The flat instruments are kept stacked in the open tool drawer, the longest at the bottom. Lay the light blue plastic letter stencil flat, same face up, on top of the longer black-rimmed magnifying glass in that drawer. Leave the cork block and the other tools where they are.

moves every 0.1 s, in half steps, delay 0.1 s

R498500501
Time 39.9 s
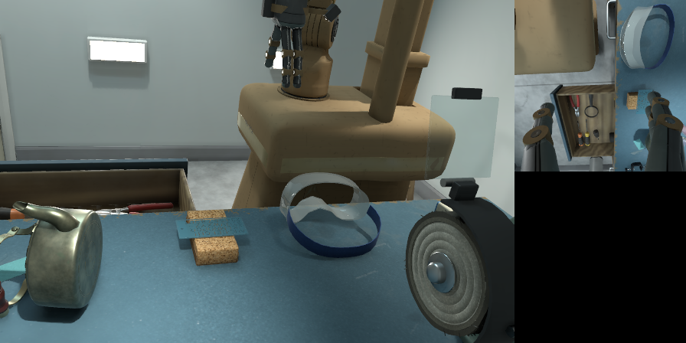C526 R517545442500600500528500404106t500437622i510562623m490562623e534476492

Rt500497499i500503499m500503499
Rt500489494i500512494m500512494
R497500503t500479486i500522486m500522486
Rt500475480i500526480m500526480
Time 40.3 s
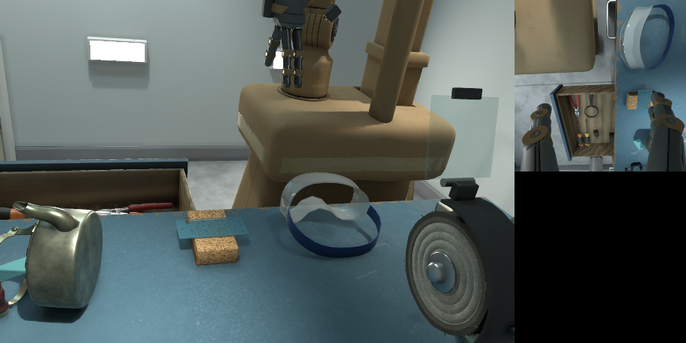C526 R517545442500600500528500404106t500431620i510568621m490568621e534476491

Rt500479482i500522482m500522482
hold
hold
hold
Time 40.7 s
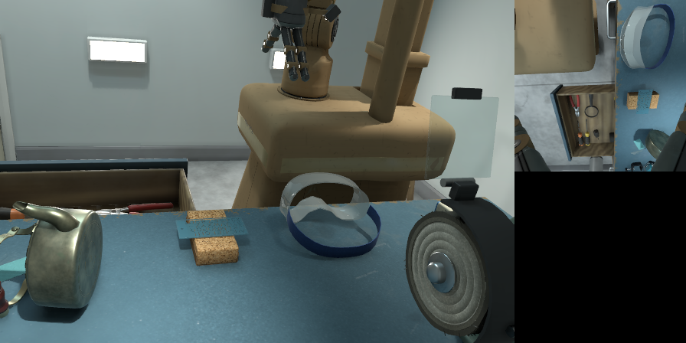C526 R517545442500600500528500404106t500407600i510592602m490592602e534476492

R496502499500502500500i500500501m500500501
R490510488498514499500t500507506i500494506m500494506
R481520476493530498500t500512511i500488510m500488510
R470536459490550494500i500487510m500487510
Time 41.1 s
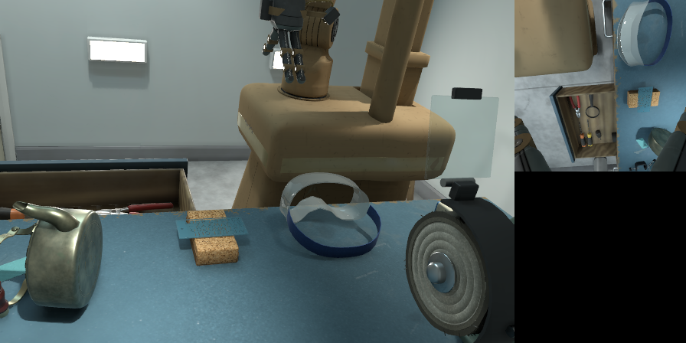C526 R516547440500600499520499402106t500411604i510590604m490590604e533476490

R461550440488568493500i500488509m500488509
R451560428485582490500i500488508m500488508
R448564423484590486500t500494495i500493505m500493505
R446566419485592483500t500500499i500491505m500491505
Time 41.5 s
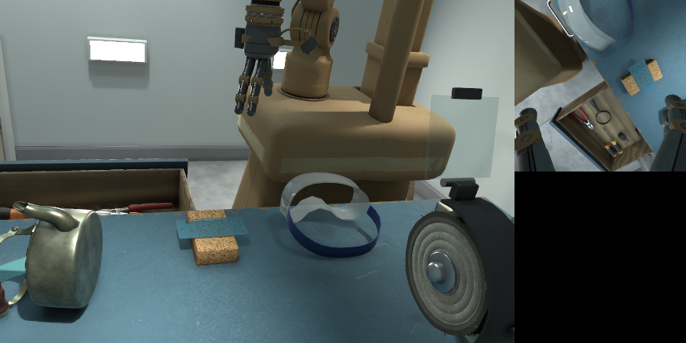C526 R507559426504599489466491406106t500420612i510576615m490576615e527479478

R446566419484592481500t500506504i500497502m500497502
R449570423484586480500t500505503i500497502m500497502
R455570427486578479500t500505504
R467568443489558484500t500505504
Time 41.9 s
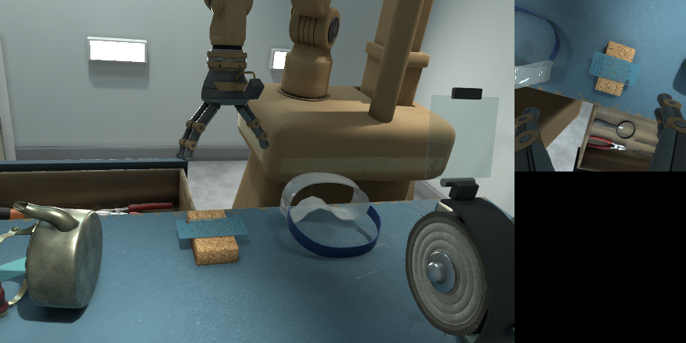C526 R496574408508597477414495448106t500423614i510571618m490571618e516491464

R480562458493538490500t500505503
R492548471495520495500t500509505i500494503m500494503
R498534484496508499500t500503502i500499500m500499500
R498516494i500501500m500501500
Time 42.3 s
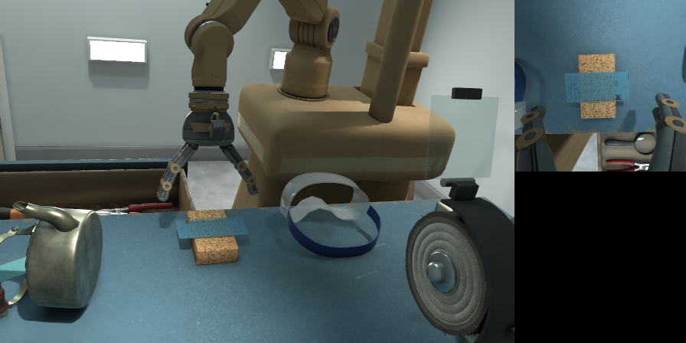C526 R493586400509595471404500471106t500430618i510568620m490568620e511503456

R499504498
Ri500502499m500502499
hold
hold
hold
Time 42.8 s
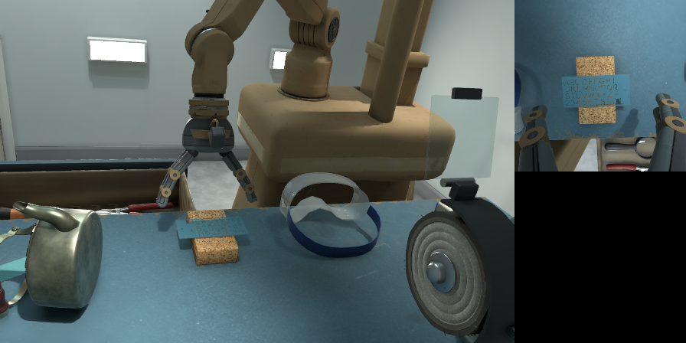C526 R493588399508595470404500472106t500429618i510570619m490570619e511505455

R499500504
R497498505
hold
hold
hold
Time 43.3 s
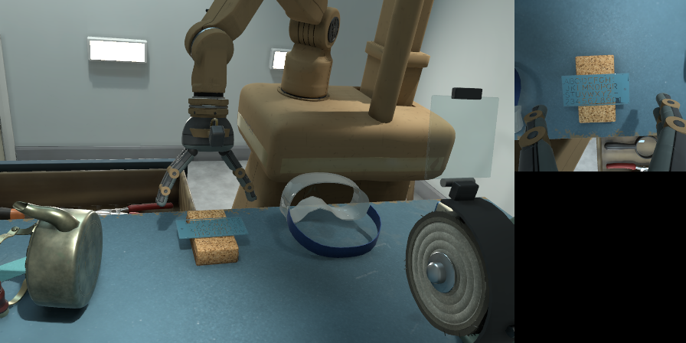C526 R493587399508595470404500472106t500429618i510570619m490570619e510504455

R507514496
R512530490
R509536489
R506538490
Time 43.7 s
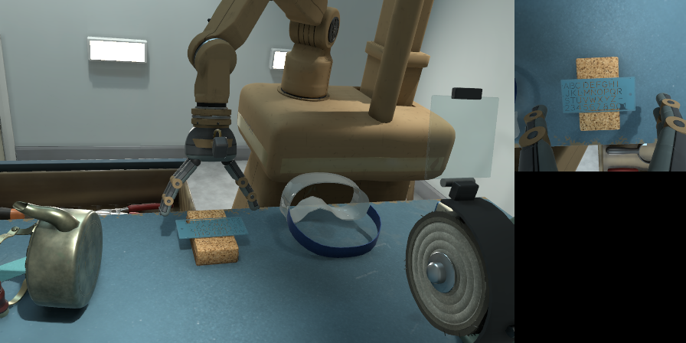C526 R494592398508595471404500472106t500429618i510570619m490570619e511507454

R502530491
R500520494
hold
R499502502
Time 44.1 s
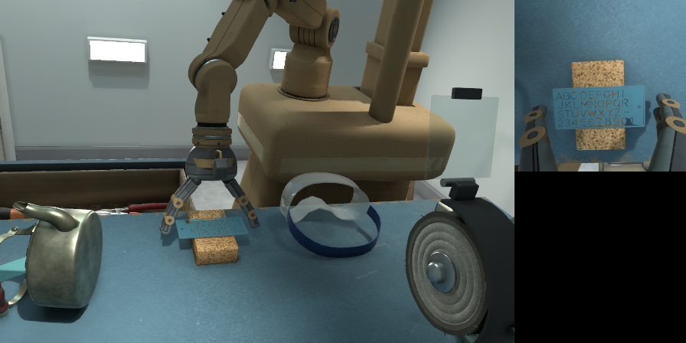C526 R495598396508595470404500472106t500429618i510570619m490570619e511512451

hold
hold
Rt500505503i500497502m500497502
Rt500507504i500495503m500495503
Rt500507503i500495503m500495503
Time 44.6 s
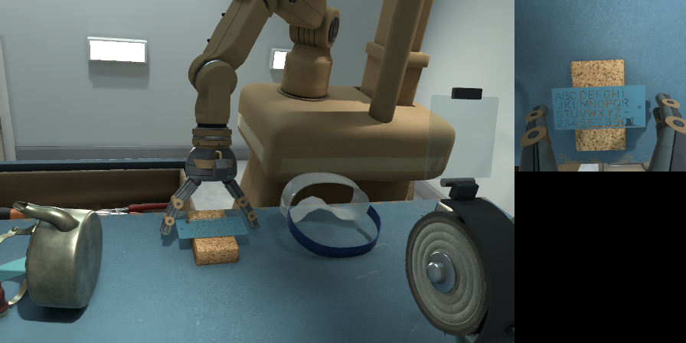C526 R495598396508595470404500472106t500431620i510569620m490569620e510512451

Rt500506502i500494503m500494503
Ri500494502m500494502
Rt500501500i500495501m500495501
Ri500496501m500496501
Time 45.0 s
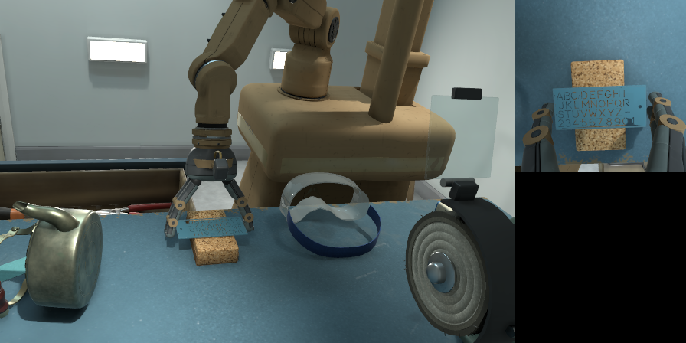C526 R495598396508595470404500472106t500438622i510562623m490562623e510512451

Rt500501500i500495500m500495500
Rt500505500i500495500m500495500
Rt500504500i500495500m500495500
Rt500503502i500499501m500499501
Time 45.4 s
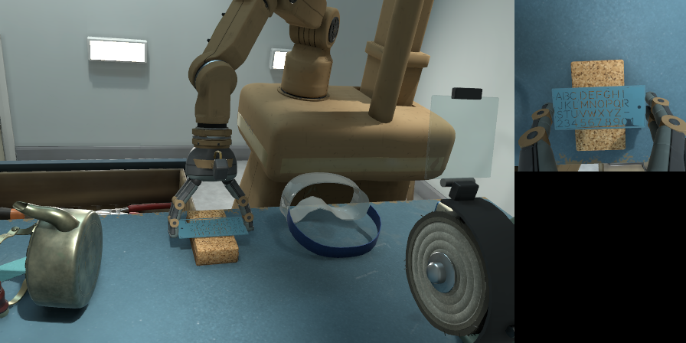C526 R495598396508595470404500472105t500439622i510558623m490557623e510512451

Rt500506503i500496502m500497502
R499496502t500509503i500494502m500495502
R497482505
R491466511500504500500i500493502m500493502
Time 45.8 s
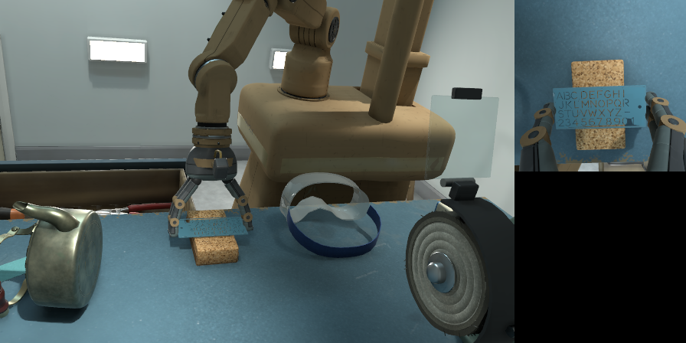C526 R495597396508595470404500472104t500440623i510558623m490558623e510512451

R473456530502514499500
R452456551504524499500
R429474567504536499500
R414496578504546499500
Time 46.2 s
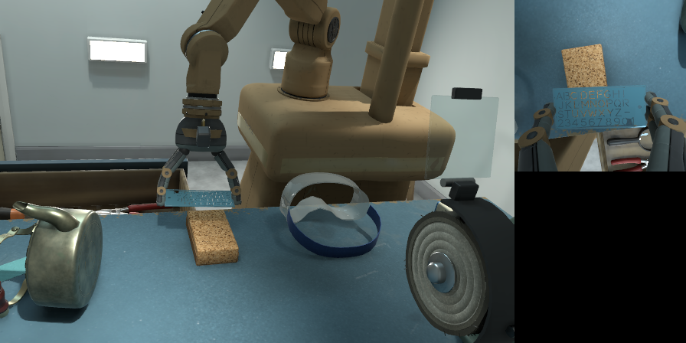C526 R487588404505595470401500485103t500440622i510558623m490557624e509504456

R408508581504552501500
R407510584504552501500
R407514584502552501500
R408524581501552502500
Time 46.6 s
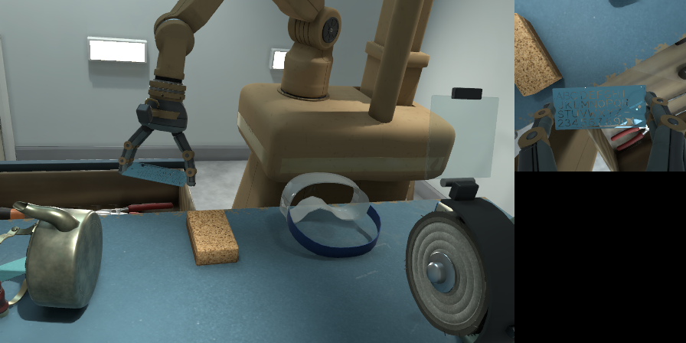C526 R467590421494596472403501523103t500440622i510558623m490557624e501501465

R416542577499548502500
R424564569499542504500
R440584554499532504500
R459596538499522502500
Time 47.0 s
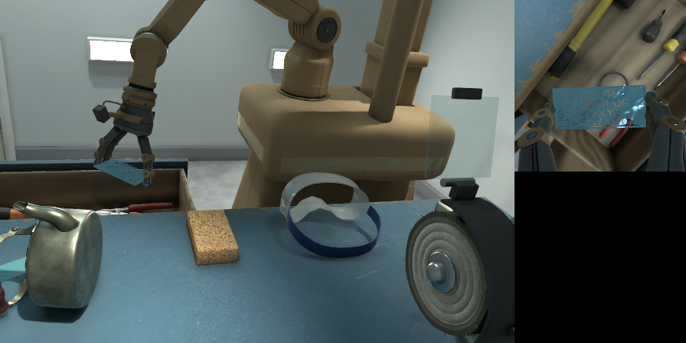C526 R449601437484595474416501554103t500440622i510558623m490557624e492508471

R477592523501514502500
R491578511
R497558503
R499538502499502502500
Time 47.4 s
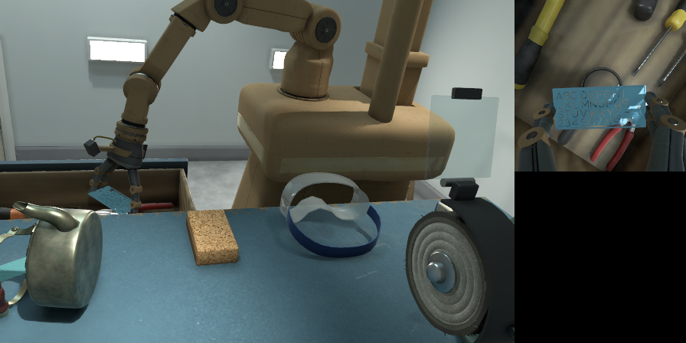C526 R445619441482595476421500561103t500440622i510558623m490557624e486523471

R501520502
hold
hold
hold
R498512501
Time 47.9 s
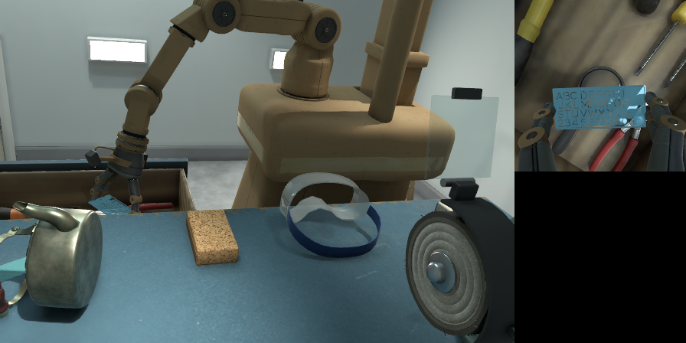C526 R445623441481595476421500562103t500440622i510558623m490557624e485528471

R498528499
R497540497
R496544495
R496538495
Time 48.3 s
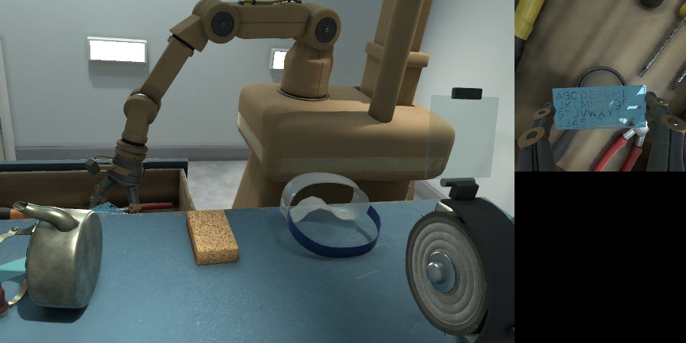C526 R444628440481595476421500562103t500440622i510558623m490557624e485534471

R497532497
R497524497
R498516499
hold
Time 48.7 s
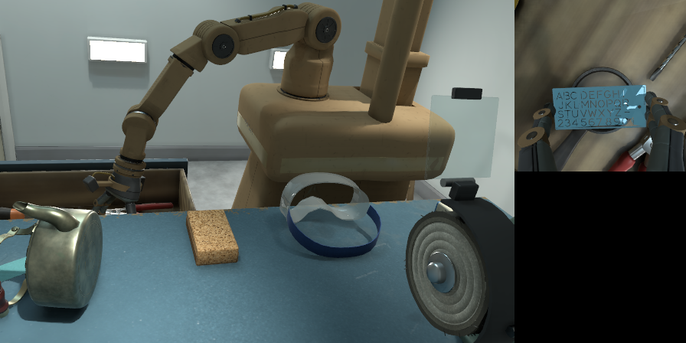C526 R444636439481595476421500562103t500440622i510558623m490557624e486543471

hold
hold
Rt500504501i500497501m500497501
Rt500501500i500500501m500500501
Rt500499500i500501500m500501500
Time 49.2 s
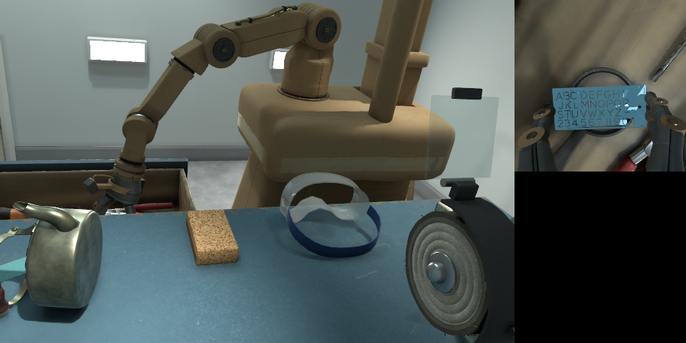C526 R444636439481595476421500562104t500440622i510558623m490557624e487544471

Rt500498500i500502500m500501500
Rt500498500i500502500m500502500
Rt500498500i500503500m500503500
Rt500494498i500506498m500508498
Rt500495498i500506497m500506497
Rm500504498
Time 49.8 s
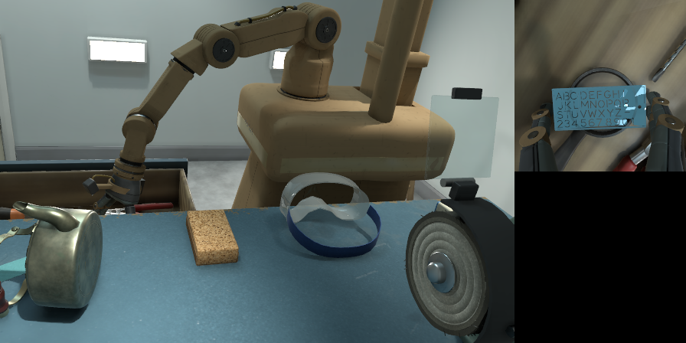C526 R444637439481595476421500562106t500435621i510563623m490563623e487544471

hold
hold
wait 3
R499492502
R501480502
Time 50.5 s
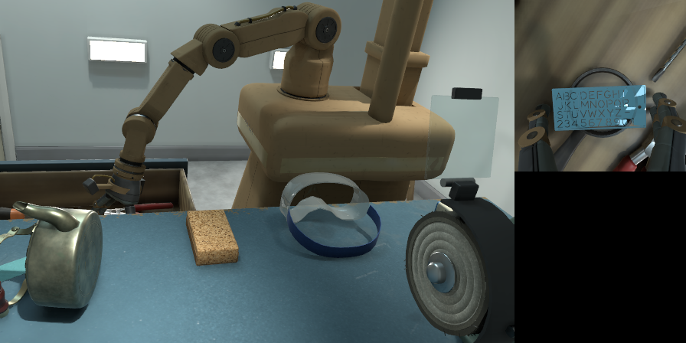C526 R444637439481595475421500562106t500432620i510567620m490567621e487544471

R501462504
R502444506
R504428507
R504412507
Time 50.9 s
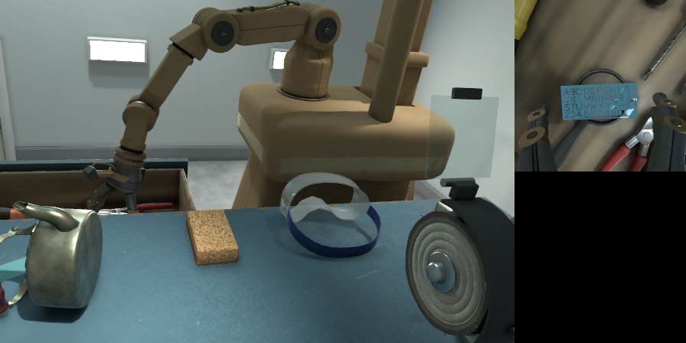C526 R444629439481595475421500562106t500432620i510567620m490567621e485534471

R506408507
R506414507
R504428507
R502448506
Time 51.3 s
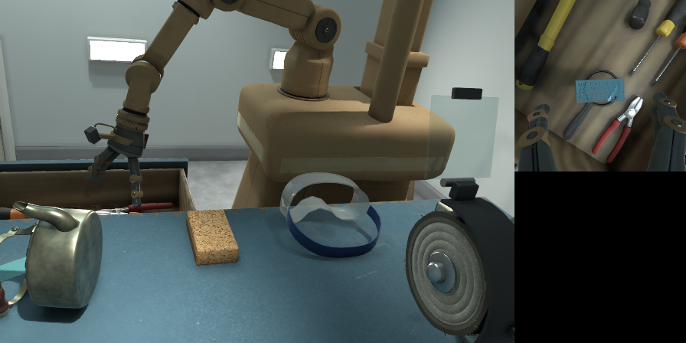C526 R445609440480595475421500562106t500432620i510567620m490567621e488516472

R499470504
hold
R500498500
hold
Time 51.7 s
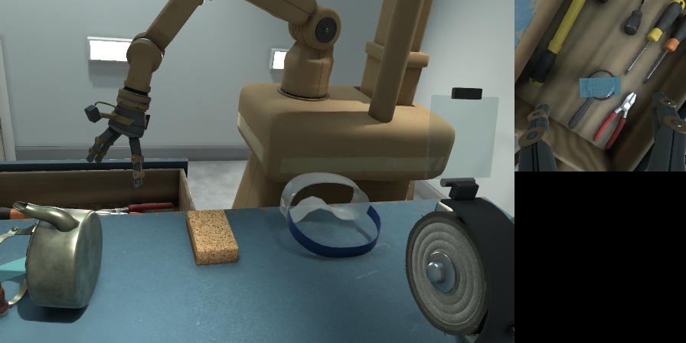C526 R445602441481595475421500562106t500432620i510567620m490567621e489510473

hold
R499500502
hold
hold
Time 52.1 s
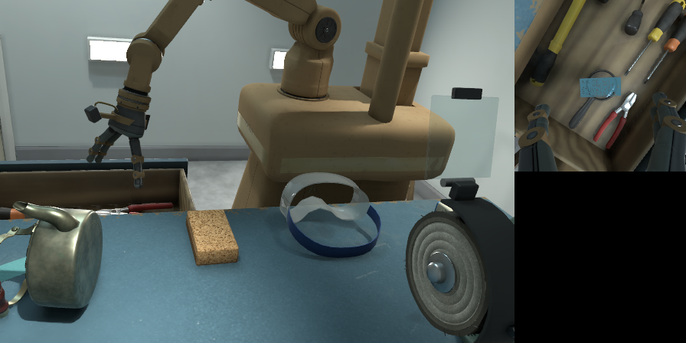C526 R445602441481595476421500562106t500432620i510567620m490567621e489510473

hold
hold
hold
hold
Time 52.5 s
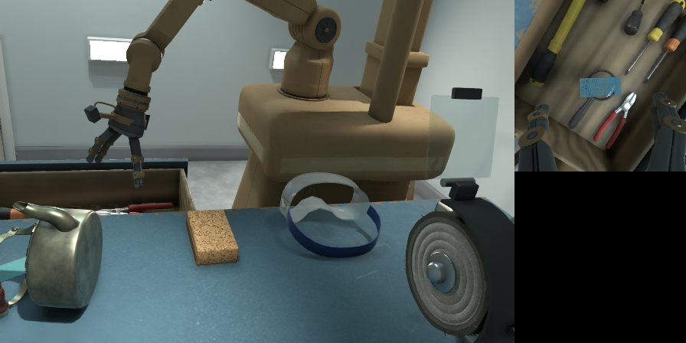C526 R445602441481595476421500562106t500432620i510567620m490567621e489510473

done
